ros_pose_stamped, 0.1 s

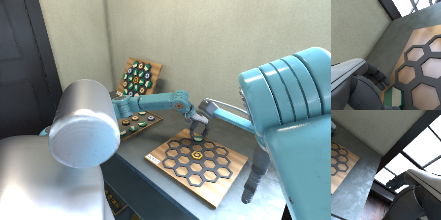R 482 -297 296, 0 0 -100, 100 0 0, 96, tips 15 -12 123, 21 106 124, 4 106 125. L 738 106 50, 0 0 -100, -97 25 0, 47, tips 15 -16 124, 21 -78 125, 4 -78 125. Base. Camera 199 -374 550, 51 73 -46, 83 -56 3
right_pose: {position: {x: 0.4816, y: -0.2972, z: 0.2957}, orientation: {x: 0.707, y: 0.707, z: 0.000, w: 0.000}}
right_gripper: {position: 0.0960}
right_thumb: {thumb_x: 0.0151, thumb_y: -0.0119, thumb_z: 0.1231}
right_index: {index_x: 0.0212, index_y: 0.1056, index_z: 0.1243}
right_middle: {middle_x: 0.0041, middle_y: 0.1062, middle_z: 0.1253}
left_pose: {position: {x: 0.7382, y: 0.1065, z: 0.0500}, orientation: {x: 0.614, y: -0.789, z: 0.000, w: 0.003}}
left_gripper: {position: 0.0468}
left_thumb: {thumb_x: 0.0145, thumb_y: -0.0164, thumb_z: 0.1239}
left_index: {index_x: 0.0214, index_y: -0.0781, index_z: 0.1253}
left_middle: {middle_x: 0.0038, middle_y: -0.0783, middle_z: 0.1251}
base: {forward: 0.0000, left: 0.0000, turn_left: 0.000}

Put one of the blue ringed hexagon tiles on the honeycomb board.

right_pose: {position: {x: 0.4816, y: -0.2973, z: 0.2956}, orientation: {x: 0.707, y: 0.707, z: 0.000, w: 0.000}}
left_pose: {position: {x: 0.7364, y: 0.1128, z: 0.0616}, orientation: {x: 0.614, y: -0.789, z: 0.000, w: 0.002}}
left_gripper: {position: 0.0476}
left_thumb: {thumb_x: 0.0146, thumb_y: -0.0161, thumb_z: 0.1239}
left_index: {index_x: 0.0213, index_y: -0.0776, index_z: 0.1253}
left_middle: {middle_x: 0.0038, middle_y: -0.0780, middle_z: 0.1251}
base: {forward: 0.0000, left: 0.0001, turn_left: 0.000}
